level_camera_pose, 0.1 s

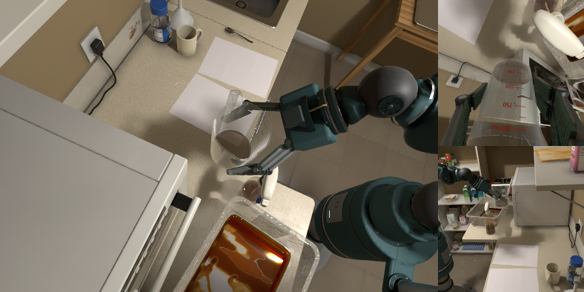R 103 534 214, -71 70 -6, 18 10 -98, 115. Camera 858, 11 93 36, 99 -12 0
R526634304429570494518510402115

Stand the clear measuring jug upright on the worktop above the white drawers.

R525634304429570494518510402106
